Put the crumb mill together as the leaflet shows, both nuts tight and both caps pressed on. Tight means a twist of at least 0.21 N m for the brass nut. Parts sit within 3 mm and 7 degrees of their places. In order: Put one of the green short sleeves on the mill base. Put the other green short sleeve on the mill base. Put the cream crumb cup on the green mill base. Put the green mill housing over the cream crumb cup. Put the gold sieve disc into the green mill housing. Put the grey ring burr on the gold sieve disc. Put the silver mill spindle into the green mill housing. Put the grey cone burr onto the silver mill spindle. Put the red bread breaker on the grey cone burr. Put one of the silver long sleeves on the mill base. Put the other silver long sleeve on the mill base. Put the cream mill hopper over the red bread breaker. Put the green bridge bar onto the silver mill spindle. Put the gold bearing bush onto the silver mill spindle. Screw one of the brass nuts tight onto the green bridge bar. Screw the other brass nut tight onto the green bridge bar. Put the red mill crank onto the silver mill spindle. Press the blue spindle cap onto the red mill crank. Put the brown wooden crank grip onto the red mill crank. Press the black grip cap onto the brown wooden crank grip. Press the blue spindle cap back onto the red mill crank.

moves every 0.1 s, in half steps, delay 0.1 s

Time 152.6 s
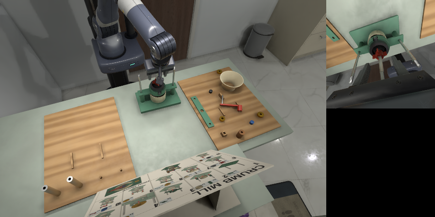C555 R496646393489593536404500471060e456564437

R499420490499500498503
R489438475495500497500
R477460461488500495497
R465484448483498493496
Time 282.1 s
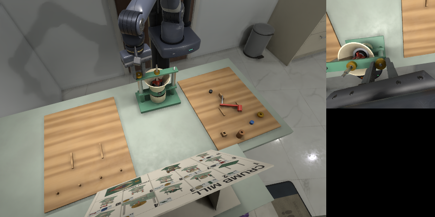C555 R477641387500600499410499457029e501563467

hold
hold
R501498504502528499500
R501498504502558499500
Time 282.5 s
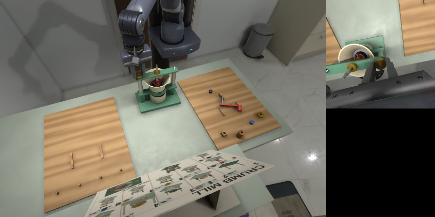C555 R477641387500600499407499462029e501563467

R501498504500566500500
R501498504500564500500
R501498504500540500500
hold
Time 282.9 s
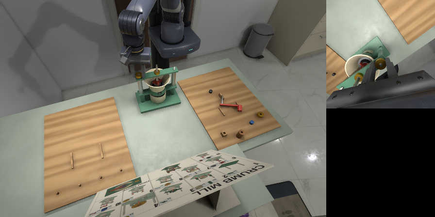C555 R476641387499600499400499508029e501563467

hold
R501498504502528499500
R501498504502558499500
R501498504500568500500
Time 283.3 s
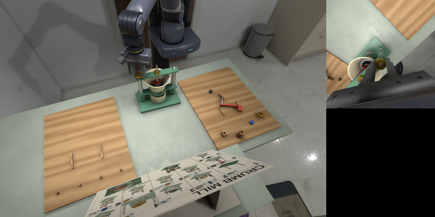C555 R476642388500600500405500531029e501563466

R503496503499564498500
R501496502499540498500
hold
R501498502
